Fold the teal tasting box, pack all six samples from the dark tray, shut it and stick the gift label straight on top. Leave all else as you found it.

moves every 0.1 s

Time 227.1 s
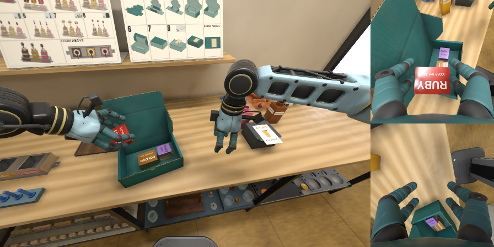C543 R531586318501600500486500401057t519464631i519536631m481536631r481464631e599532284 L451573317550573548554517418064t519540631i519460631m481458631r481542631e372545234 E500543

L539538514488510500500m500530495
L540553513486513502500
L534567509485514503500
L520567504489512503500r500469494
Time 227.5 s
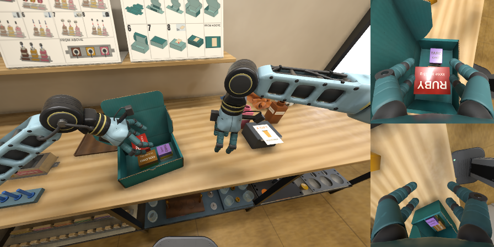C543 R531585317501600499486499401057t519464631i519536631m481536631r481464631e599532283 L462591321554579528542503409064t519540631i519460631m481458631r481542631e379575257 E500543

L508559500493507502500m500531494
L501543499
L500529499r500468494
L500518499
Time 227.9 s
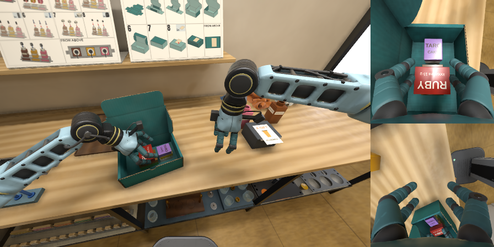C543 R531585317501600499486499401057t519464631i519536631m481536631r481464631e599532283 L464605321554581523538500408064t519540631i519460631m481458631r481542631e381580257 E500543

L500510499m500532494
L500505499
Lr500467493
hold
Lm500533494
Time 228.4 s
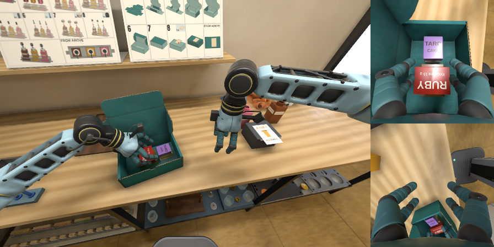C543 R531585318501600499486499401057t519464631i519536631m481536631r481464631e599532283 L463607321554581523538500408064t519540631i519460631m481458631r481542631e381581257 E500543

Lr500467493
hold
L500500499m500533493r500466493
Lm500534493
hold
hold
L500500499r500465493
Lm500535493
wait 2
Lt500503500i500497500m500533494r500467494
Lt500512500i500489500m500525498r500475498
Lt500511500i500489500m500523499r500477499
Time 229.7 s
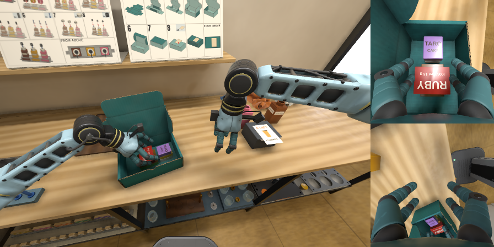C543 R531585318501600499486499401057t519464631i519536631m481536631r481464631e599532283 L463607321554581523538500408076t519547631i519455631m481458631r481542631e381580257 E500543

Lm500521500r500479500
Lm500520500r500480500
Lm500518500r500482500
Lm500516500r500484500
Lm500515500r500486500
Lm500513500r500487500
Lm500511500r500489500
Lm500510500r500491500
Lm500508500r500493500
Lm500506500r500494500
Lm500504500r500496500
Lm500503500r500497500
Lm500501500r500499500
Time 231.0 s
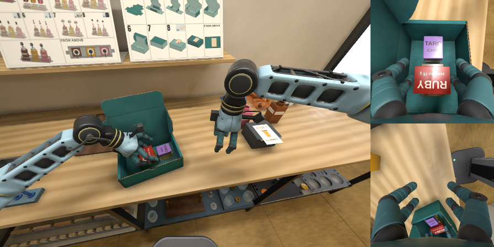C543 R531585318501600499486499401057t519464631i519536631m481536631r481464631e599532283 L463607321554581523538500408086t519551631i519449631m481456632r481544632e381580257 E500543

Lm500500499r500501500
Lm500499499r500501500
Lm500498499r500503500
Lm500496499r500503499
L500498499m500495500r500505499
R500499498 L500481498499499500500m500495500r500505499
R500499497 L499456496498497499500m500496500
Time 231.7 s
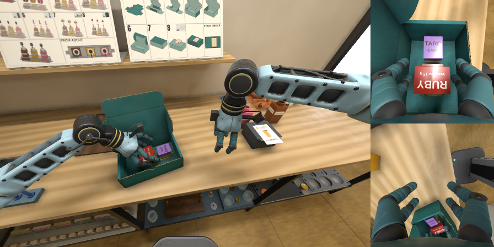C543 R531585317501600499486499401057t519464631i519536631m481536631r481464631e599532283 L463606321554581523539500408086t519551631i519449631m481451631r481549631e381580257 E500543

R500499496 L493436488493489495500
R500500495 L485428479485478490500
R500500495 L478428470478470486500r500501500
R499500494 L474428467474466484500
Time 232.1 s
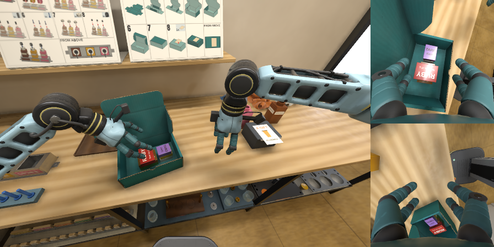C543 R531585316500600499486499401057t519464631i519536631m481536631r481464631e599532283 L459584316556579523556485418086t519552631i519449631m481449631r481551631e377572255 E500543

R499499495 L473429466473465483500
R500500495 L471429469472465483500
R500500496 L464435482471465483500e491456464
R500500495 L455443499470466483500e497478483
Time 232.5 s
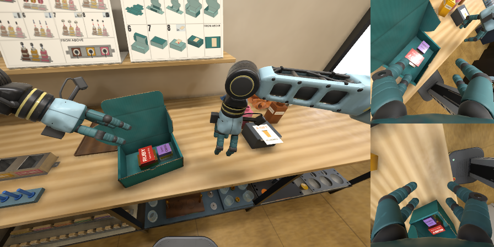C543 R531585315501600499486499401057t519464631i519536631m481536631r481464631e600532283 L450561307561575524576452456086t519552631i519449631m481449631r481552631e372556243 E500543

R500499496e499499500 L447460521469466483500e502504511
R499500496 L443477540469467483500e505521531
R499500496 L443492552468467483500e510527544
R499500495 L444498558468468484500e514521549
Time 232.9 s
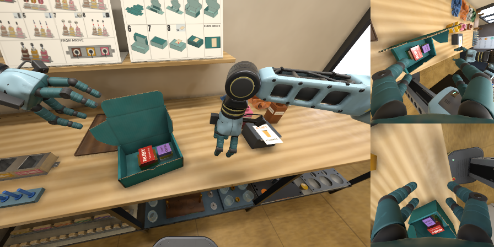C543 R530585314501600499486500401057t519464631i519536631m481536631r481464631e600532283 L431550317568570523571430506086t519552631i519449631m481449631r481552631e373559248 E500543

R500499495 L446502560467468485500
R500499495 L449505561467468485500
R501500495 L460517562467468486500
R500500495 L474531562466469486500
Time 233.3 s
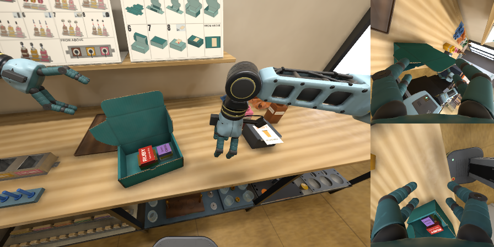C543 R530585313501600500486500401057t519464631i519536631m481536631r481464631e600532282 L414551337573565521546430555086t519552631i519449631m481449631r481552631e380562265 E500543

R500500495 L494547556466469486500
R500500495 L511558549465469486500
R500500495 L523565542465470486500
R500499494 L528568538465471485500
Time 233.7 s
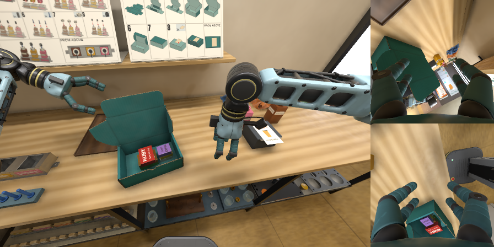C543 R530585311501600499486500401057t519464631i519536631m481536631r481464631e600532282 L414568354576561521512455589086t519552631i519449631m481449631r481552631e386565274 E500543

L527562533469475487500
R501500496 L523551526474479489500
R501500497 L516533517483486493500
L509518508491492497500
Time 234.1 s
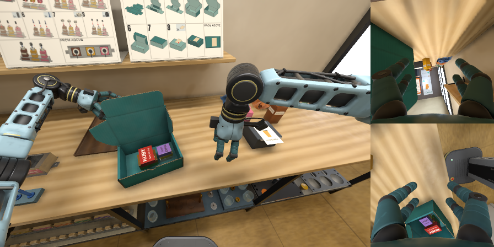C543 R530585310501600499486499401057t519464631i519536631m481536631r481464631e600532282 L422586364580557521484486598086t519552631i519449631m481449631r481552631e392571279 E500543

hold
hold
hold
hold
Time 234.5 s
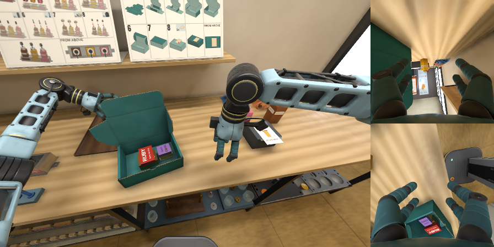C543 R530585310501600499486499401057t519464631i519536631m481536631r481464631e600532282 L423587365579557522482488598086t519552631i519449631m481449631r481552631e392572279 E500543

B499499506
B497497519
B495494535
B493492550
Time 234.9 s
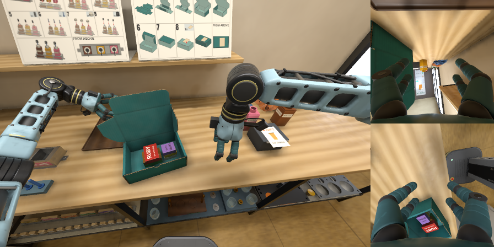C543 R530585310501600499486499401057t519464631i519536631m481536631r481464631e601532280 L423587365579557522482488598086t519552631i519449631m481449631r481552631e393572281 E500543

B492490562
B491489570
B490488573
B490489570
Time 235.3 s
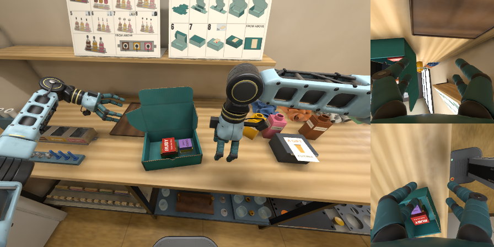C543 R530585310501600499486499401057t519464631i519536631m481536631r481464631e602532280 L423587365579557522482488598086t519552631i519449631m481449631r481552631e393572282 E500543

B491490562
B493492550
B495494536
R501500500 B498497519
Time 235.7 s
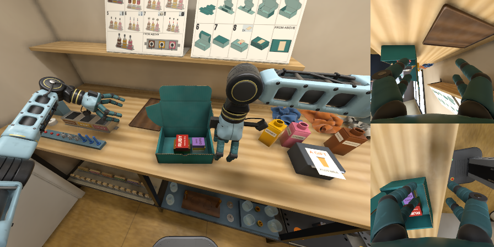C543 R530585310501600499486499401057t519464631i519536631m481536631r481464631e601532282 L423587365579557522481488598086t519552631i519449631m481449631r481552631e392572280 E500543

hold
hold
hold
hold
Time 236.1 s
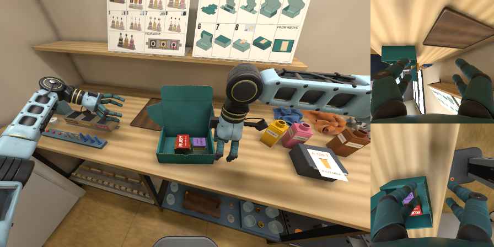C543 R530585310501600499486499401057t519464631i519536631m481536631r481464631e600532282 L423587365579557522482488598086t519552631i519449631m481449631r481552631e392572279 E500543

R487482511503499500500t500502500i500498500m500498500r500502500 L509499500t500497500i500502500m500502500r500498500
R472464524505498499500t500505500i500495500m500495500r500505500 L518499502t500487500i500512500m500512500r500488500
R460450535508497499500 L525499503500501500500
R456446537509496499500t500505500i500495500m500495500r500505500e449473516 L526499503t500489500i500512500m500512500r500489500
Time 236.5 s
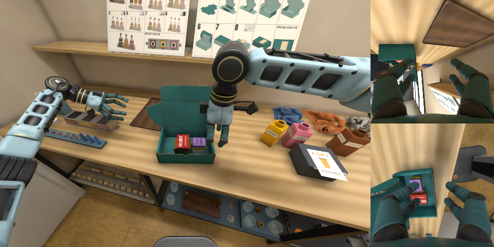C543 R521574318502600505488505401049t519468631i519533631m481533631r481467631e592528286 L428587366579557521482488598066t519540631i519458631m481458631r481542631e393572279 E500543

R455444537509496500500t500501500i500499500m500499500r500501500e447474512 L526499503i500505500m500504500r500496500
R456444537509496500500t500509498i500486497m500486497r500514497e444475508 L527499503500501500500i500504500m500504500r500496500
R457445539510496500500t500502500i500497500m500497500r500503500 L527499503t500496500i500505500m500505500r500495500
R460447543510496500500t500511498i500484497m500485497r500516497 L527498504500501500500t500499500i500502500m500502500r500497500
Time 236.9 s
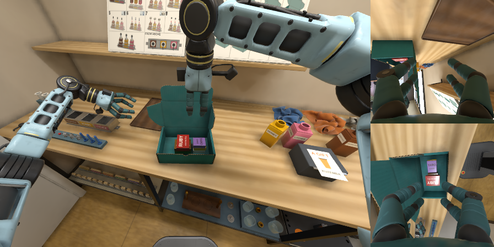C543 R506556332502599514493514401036t519473630i519525630m481525630r481475630e574519289 L437587367579557521483489598056t519536631i519463631m481463631r481537631e395573281 E500543

R470455552510496501500t500498501i500503501m500504501r500496501 L527498504
R482465559510497501500i500504501m500504501r500496501 L527498503500501499500t500502500
R496480557509497500500 L523499502t500501500
R504490547508498500500 L519499502
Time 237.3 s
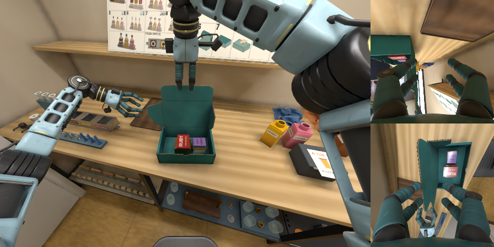C543 R500546348501598521496521402038t519472631i519527631m481527631r481473631e556518290 L444587369580557520484489598057t519537631i519464631m481463631r481537631e398574283 E500543

R506496530 L511499501
hold
hold
hold
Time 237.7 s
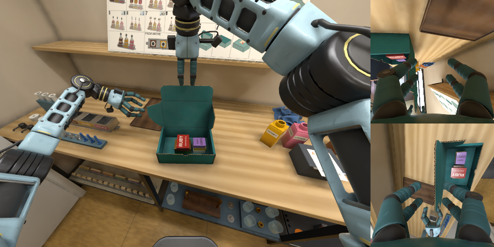C543 R501545356501597525497525403040t519472631i519528631m481528631r481472631e551519291 L447587369580557520484489598057t519537631i519464631m481463631r481537631e399574284 E500543

R502500499
hold
hold
R501508494501499500500t500505500i500494500m500495500r500505500e509499500 L501498496502500501500
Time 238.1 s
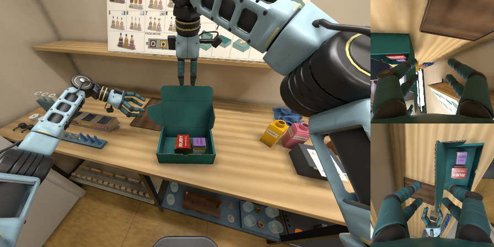C543 R501545356501597526497526403040t519472631i519528631m481528631r481472631e551519291 L447587369580557520484489598057t519537631i519464631m481463631r481537631e399574284 E500543

R501517489e518500501 L501497493505500502500
R501526489t500505500m500495500r500505500e522504504 L501497493
R501531493500499501500t500505500i500494500m500495500r500505500e518509506
R501534497t500505500i500494500m500495500r500505500e514511507
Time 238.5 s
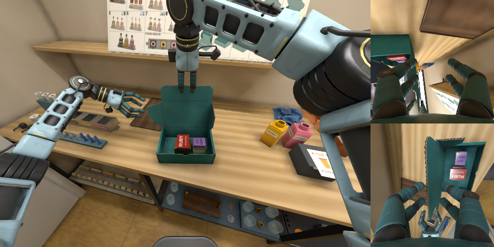C543 R501553353500596527498527404027t519478631i519521631m481522631r481478631e558520292 L447586368579557522484484597057t519537631i519464631m481463631r481537631e396575282 E500543

R501535500t500505500m500495500r500505500
R501535500t500505500i500494500m500495500r500505500
R501532499t500505500i500494500m500495500r500505500
R502523498t500505500i500494500m500495500r500505500
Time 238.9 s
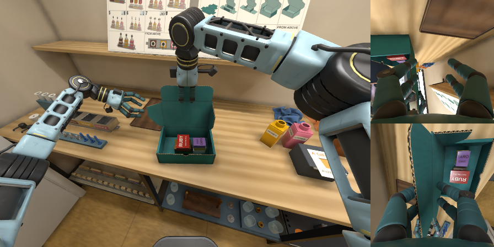C543 R501565354500596527499527404014t519484631i519515631m481517631r481483631e562524294 L447586368579557522484484597057t519537631i519464631m481463631r481537631e396575282 E500543

Rt500505500i500494500m500495500r500505500
Rt500505500i500494500m500495500r500505500
R501500499t500505500i500494500m500495500r500505500
Rt500506500i500494500m500495500r500505500
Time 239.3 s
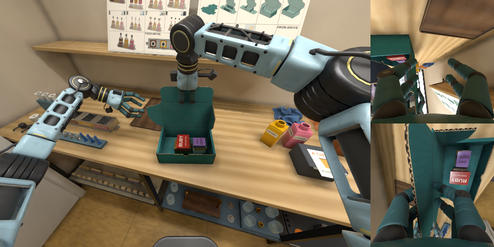C543 R501567354500596527498527404002t519490631i519508631m481511631r481489631e563525294 L447586368579557522484484597057t519537631i519464631m481463631r481537631e396575282 E500543

Rt500506500i500495500m500495500r500505500
Rt500500499i500499500m500495500r500505500
Rm500495500r500501500
Rt500509496i500488494m500492496r500509495
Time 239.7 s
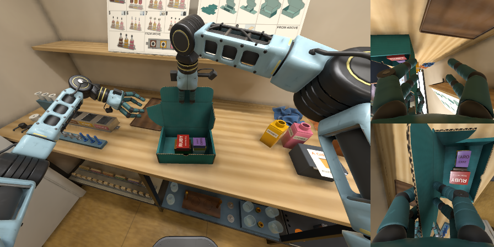C543 R501567354500596526498526404002t519490631i519508632m481507632r481490632e563525294 L447586368579557522484484597057t519537631i519464631m481463631r481537631e396575282 E500543

Rt500522489i500470481m500475484r500527483
Rt500531480i500458465m500462468r500541467
Rt500532477i500456460m500460463r500542463
R501499499500500500500t500531478m500460464
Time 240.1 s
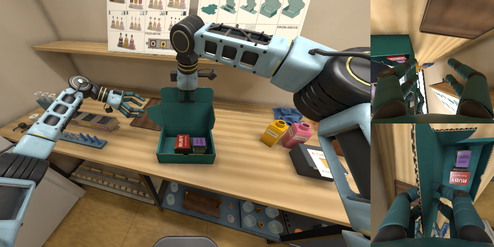C543 R501567354500597526499526404000t519494630i519506631m481505630r481493630e563525294 L447586368579557522484484597057t519537631i519464631m481463631r481537631e396575282 E500543

hold
Rm500461465 L500499498
hold
R501499498
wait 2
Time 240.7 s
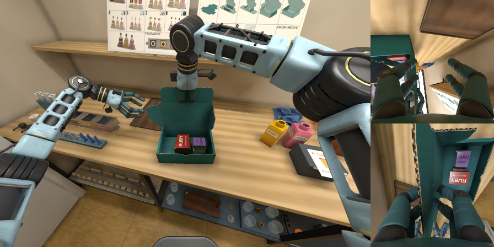C543 R501567354500597526499526403000t519494630i519506631m481505630r481493630e562525294 L446586368579557522484484597057t519537631i519464631m481463631r481537631e396575281 E500543

hold
L519499498
L534499495
L534499484
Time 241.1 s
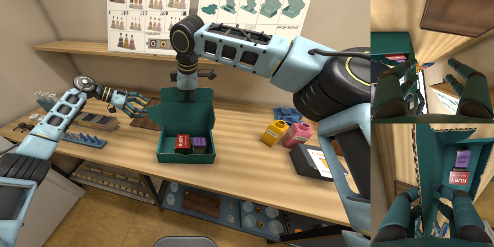C543 R501567354500597526499526403000t519494630i519506631m481505630r481493630e563525294 L453586367579557522484484597057t519537631i519463631m481463631r481537631e397576282 E500543

L522499471
L512500462
L513503460
L519504465500500499500m500498500
